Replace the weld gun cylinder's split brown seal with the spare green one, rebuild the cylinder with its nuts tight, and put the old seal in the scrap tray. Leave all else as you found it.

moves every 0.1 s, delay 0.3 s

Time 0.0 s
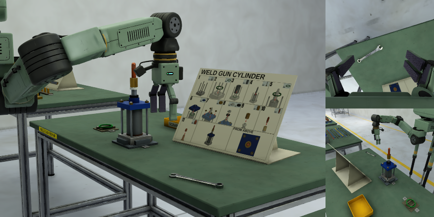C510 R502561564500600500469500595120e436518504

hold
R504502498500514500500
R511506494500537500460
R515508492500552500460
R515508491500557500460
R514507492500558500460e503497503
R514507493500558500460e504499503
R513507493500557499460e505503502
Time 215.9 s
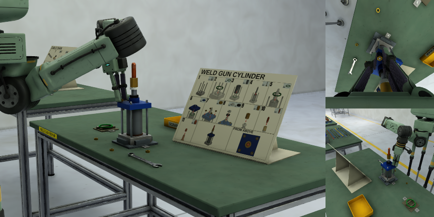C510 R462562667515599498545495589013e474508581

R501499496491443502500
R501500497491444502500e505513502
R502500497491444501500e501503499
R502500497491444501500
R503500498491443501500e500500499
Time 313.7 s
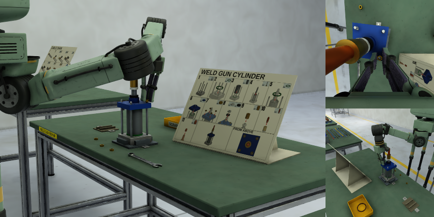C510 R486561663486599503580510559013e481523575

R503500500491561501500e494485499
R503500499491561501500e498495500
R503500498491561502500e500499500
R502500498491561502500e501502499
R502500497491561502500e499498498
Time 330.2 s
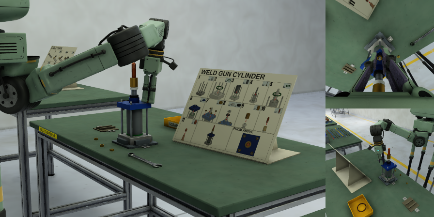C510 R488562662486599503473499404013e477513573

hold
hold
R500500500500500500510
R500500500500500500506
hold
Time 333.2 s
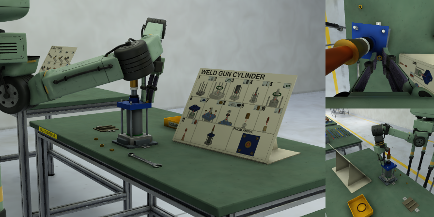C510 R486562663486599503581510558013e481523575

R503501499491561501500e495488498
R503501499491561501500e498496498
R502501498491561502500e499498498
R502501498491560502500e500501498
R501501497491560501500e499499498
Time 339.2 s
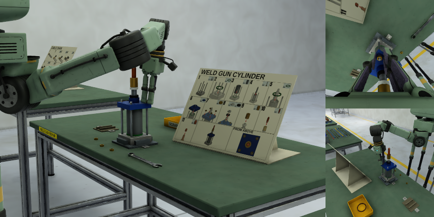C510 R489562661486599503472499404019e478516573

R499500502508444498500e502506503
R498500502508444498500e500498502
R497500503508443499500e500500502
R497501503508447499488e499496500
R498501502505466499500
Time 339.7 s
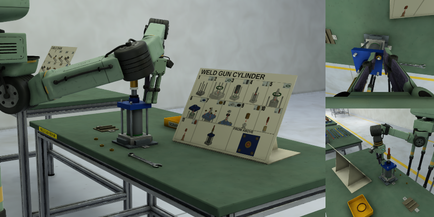C510 R488562663486599503569512428020e481524575

R499501501502488500500e499497499
hold
hold
hold
R500501500500504500500
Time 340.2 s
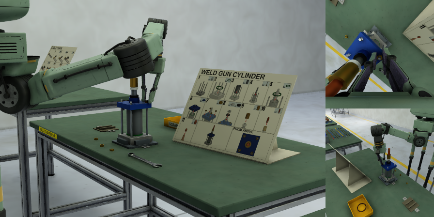C510 R487562664486599502597515482013e480522575

R501501499497519500500
R502501499495537501500
R502501499493546502500
R502501498493548502500
R502501498493547501500
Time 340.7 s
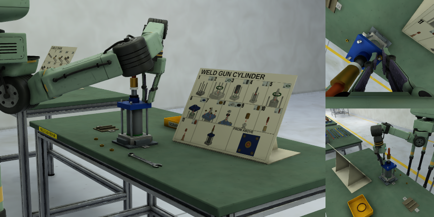C510 R487562663486599503593514465012e480521575

R501501498493547501500e497493498
R501501498493547501500e499498499
R501501498493545502500e502505499
R500501498495528501500
hold
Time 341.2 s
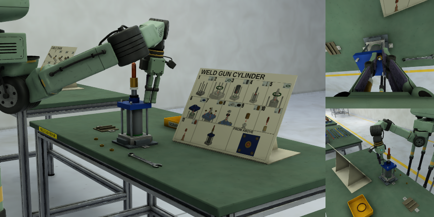C510 R488562663486599503532508406012e477513573

hold
R500501500500500500500
R500501500500500500510
R500501500500500500507
hold
R500500500
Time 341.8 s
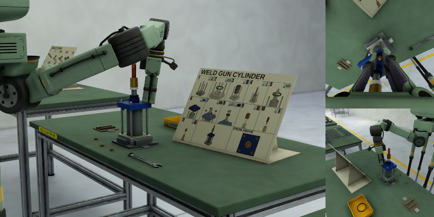C510 R488562662486599503499503400012e477514573

R500499500
R501493498500498500500
R502486494501495500505e499500497
R500485482502484499500
R495487469503472498500
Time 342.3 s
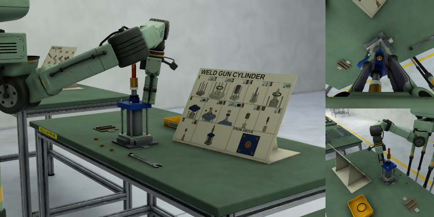C510 R488562662486599503499503400020e477514573

R488492462503461497500
R481499461503454497500
R474509464503447498500e494514467
R469517469503444499500e492510470
R464525475502441499500e492507475
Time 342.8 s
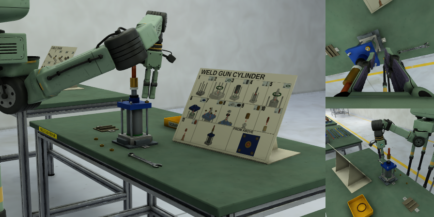C510 R486556651488599502536506407025e475516564

R462529482502443499500e493505482
R460533493501448500500e499507494
R460535503500455500500e508513508
R464534518500469501500
R468532529500482501500
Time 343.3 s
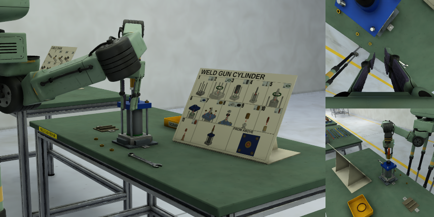C510 R470566636493600497598506480024e472521549

R471532536500492501500
R475532538
R483530531
R489527521
R494517511
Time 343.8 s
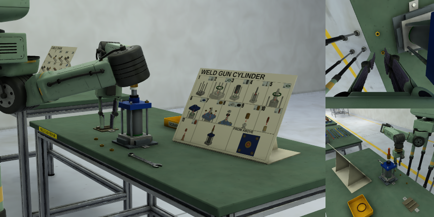C510 R451583646495600494595507531025e479526563

hold
R500500500
hold
hold
hold
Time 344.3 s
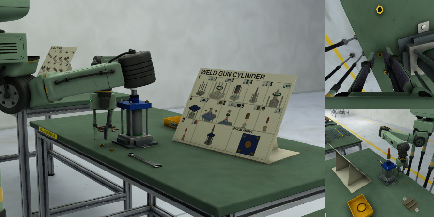C510 R446594656495600494595507531025e482530575

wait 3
R500507500500495500500
R500514499500492500500
R499516499500494500500
R499512500
R500506500
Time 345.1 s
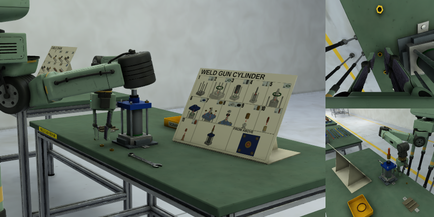C510 R446595656495600494594507533025e482530575

hold
R500502500500500500485
hold
hold
hold
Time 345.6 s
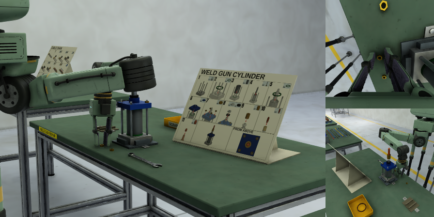C510 R446600655495600494592507538024e483533576

hold
hold
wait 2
R500488501500496500500
R501474502500489500500
R502462504501472499500
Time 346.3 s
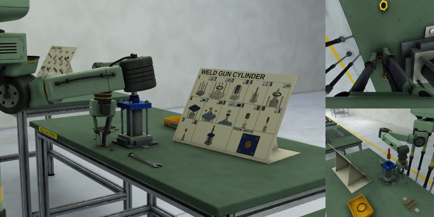C510 R446600655495600494592506538013e483533576

R503457506501456499500
R503459507501448499500
R504462508500445498500e499489510
R505463508499444497500e497483510
R507462507498445497500e494476507
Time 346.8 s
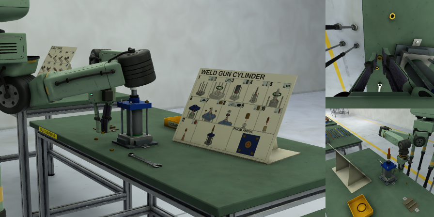C510 R447586657499600495572505569013e482528577

R510460508498446498500e493477505
R514459509497448498500e495483506
R520465511496451497500e494482507
R524475512496458497500e497489507
R524488510497468498500e500499505
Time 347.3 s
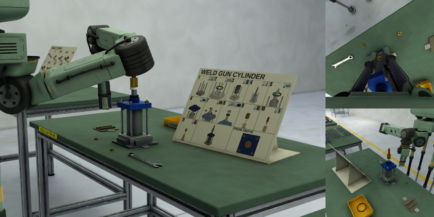C510 R450565661507600496481505598013e480519581

R519500506498481498500e503508502
R511503502499491498500
hold
hold
hold
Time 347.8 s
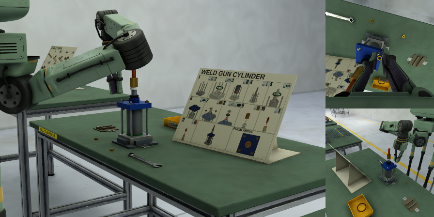C510 R461555666513599497425511565013e479517584

hold
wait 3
R501508499500500502500e499497493
R502515498501500503500e498495488
R502515498e498497490
R500510499
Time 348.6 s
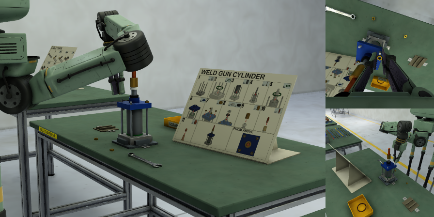C510 R462555666514599498424512563013e480517584

hold
R500501500
R500501500
hold
R500501500500504500500
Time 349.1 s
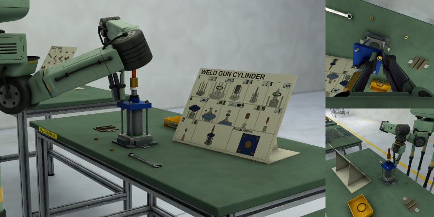C510 R462561665511599499423509563013e479516580

R499501501502524499500
R499501502505546498500
R499501502507557497500e493484500
R499501502507554496500e497493503
R500499501504534497500
R500497500502514499500
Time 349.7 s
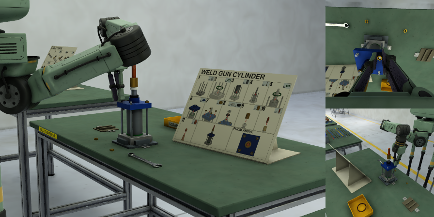C510 R462561666512599498449508586013e477512581

hold
hold
hold
R500500500502519499500e499497502
R500501501505539499500e502503504
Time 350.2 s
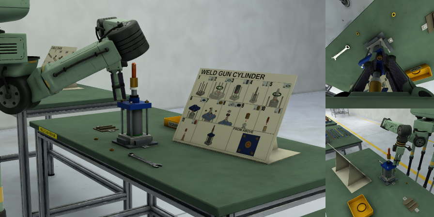C510 R461561667514599498500502600013e476510581

R501501502507548499500
R501501502507545499510e500500501
R501501501504528499506
R500501500502511500500
hold
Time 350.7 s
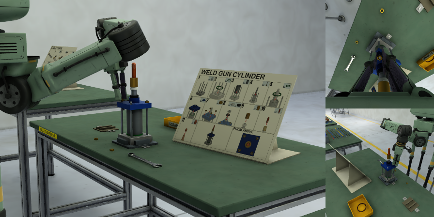C510 R462561667514599497543496590013e476510582

R500500499500496500500
R500500499496477500500
R499500498493456501500
R499500498492445501500
R500500497492443501500
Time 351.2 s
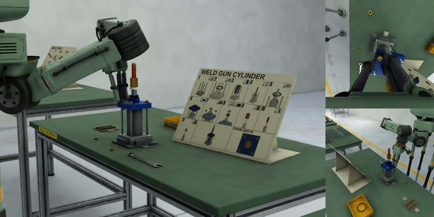C510 R462561667514599498563493577019e476510582

R501500497491443501500e504510501
R501500497491443501500e501503499
R501500498491444501500e500501500
R501500498491444502500e499498497
R502499499491443502500
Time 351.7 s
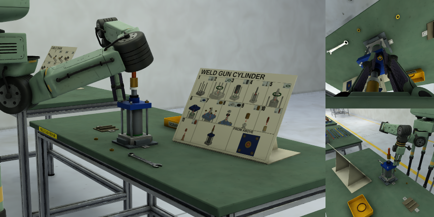C510 R462561666515599498476506597019e480518583

R503499499492447501491
R502500499495467501500
hold
R500500500500498500500
hold
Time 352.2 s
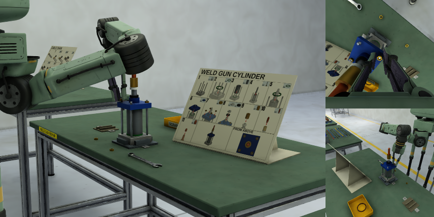C510 R463561665515599497406515530019e481520583

hold
R500500500500504499496
R499500500503523499500
R498500501506544499500e494482496
R498501501508555498500
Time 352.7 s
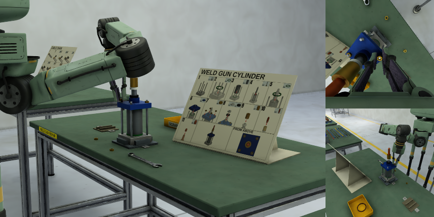C510 R463561665514599498403514518013e481522583

R498501502509556498500
R499500502509556498500
R499500502508556499500
R500500503508556499500e498495502
R500500503509558498500e501501501
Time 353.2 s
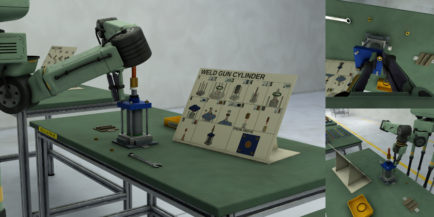C510 R462561666515599497441511580013e478513581

R501500502509557498500e503506502
R501500502508552499510
R501500501505534499506
R501500500502513499500
hold
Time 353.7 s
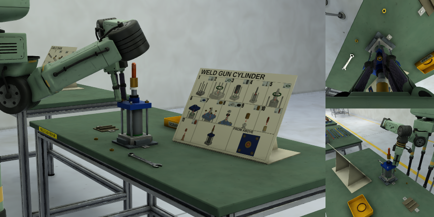C510 R461561667515599497538497592013e477510582

R500500500500496501500
R499500499497477501500
R499500498493456501500
R499500498492446501500
R500500497491444501500
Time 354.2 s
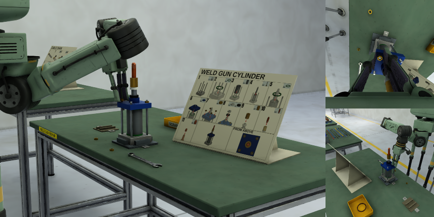C510 R462561667515599498563493578019e476509582

R501500497491443501500
R500500497491443502500e502505498
R501500498492444502500e500501497
R502499498492443501500e498495496
R502500498491444501500e500500498
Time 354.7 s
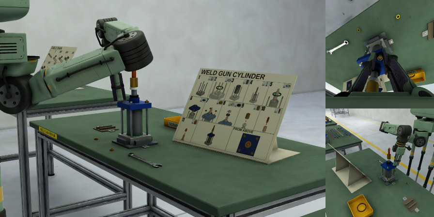C510 R462561666515599497475506597019e480518583

R502500499492447501500
R502500500495466501500
hold
hold
R499500500500500500500
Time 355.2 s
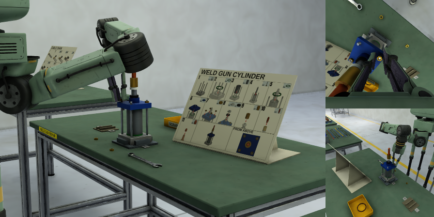C510 R462561665514599498405515529019e480519582

hold
R500500500500500500491
hold
hold
hold
R500500500501504500500
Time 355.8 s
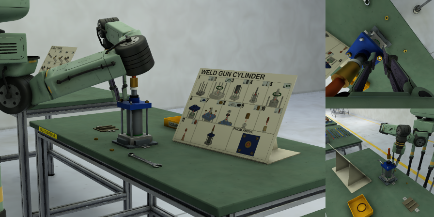C510 R463561665515599498403515518017e481520583

R499500500503523499496
R498500501506544499500
R498501501508555498500
R498501502509556498500e491478495
R499500502509557498500
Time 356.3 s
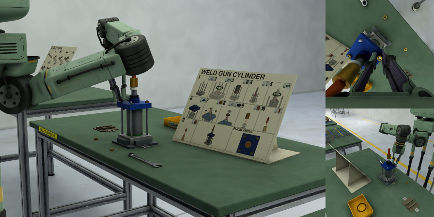C510 R462561665514599498406514531013e480519582

R499500502508556499500e497493500
R500500502509558499500e499497502
R500500502509557499500e500500502
R501500502509558498500e500499502
R501500502507552499510
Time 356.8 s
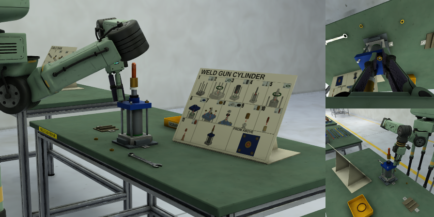C510 R461561666515599497477506597013e477510581

R501500501505534499506
R501500500502513499500
hold
R500500500500496500500
R499499499497476501500
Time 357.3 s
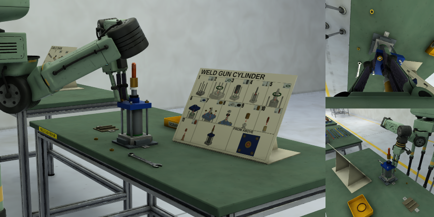C510 R462561667515599497563493577019e476508582

R499500498493456501500
R499500498491445501500
R499500497491444502500
R500500497491442502500
R501500497492442501500e501505499
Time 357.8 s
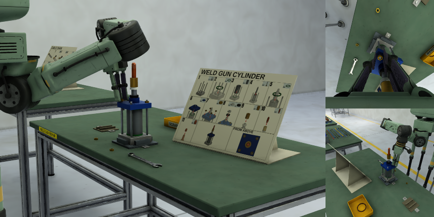C510 R462561667515599498537497593019e477511582

R501500498492443501500
R502499498491443501500e499498497
R503500499491443502500e499498498
R503500499492446501491
R501500499495465501500
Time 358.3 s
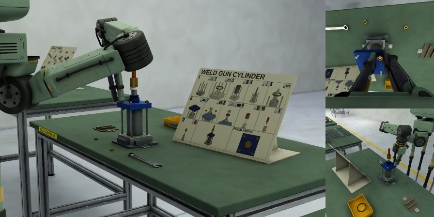C510 R462561665515599498440511579019e480518582

hold
hold
R500500500500504499500
R499500500503523499500
R498501501507544499496
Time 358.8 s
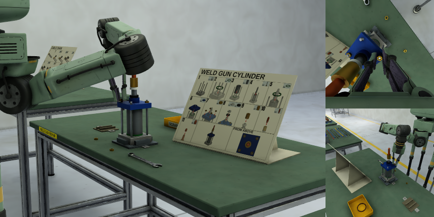C510 R463561665514599498403514518014e480520582

R498501501508554499500
R498501502508556499500
R499500502508557498500
R499500502509558498500e497492500
R500500502509558498500
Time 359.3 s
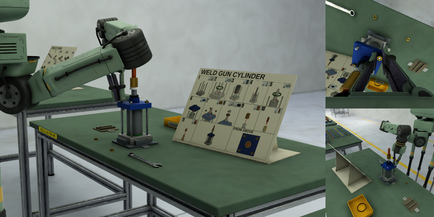C510 R462561665514599498425512566013e478515581

R500500502509556499500e501502503
R501500502508556499500e500501503
R501500502508552499510e503507504
R501500501505533499506e504508503
R500500500502513499500
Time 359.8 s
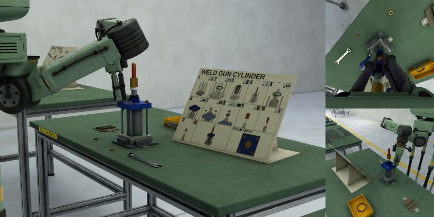C510 R461561667515599498519499598013e476510582

R500500500
R500500500499496500500
R500500499497476501500
R499500498494456502500
R499500497492446501500
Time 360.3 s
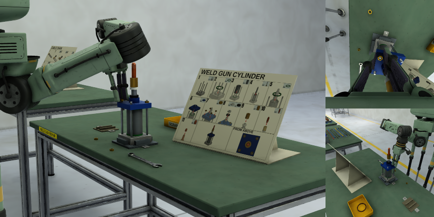C510 R462562667515599497565492576019e477512583

R500500497491444501500e503509501
R500500498491443501500e500501500
R501500498491442501500e501502498
R501500497491443501500e499498497
R502500498491444502500
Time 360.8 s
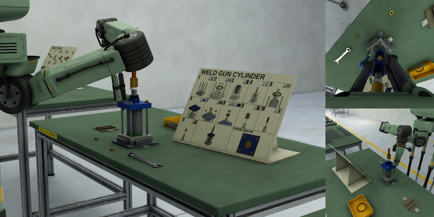C510 R461561666515599498498503600019e480518583

R502499498492444502500e500501498
R503500499492447502500e499497497
R502500499495466500500
R500500500498487500500
hold
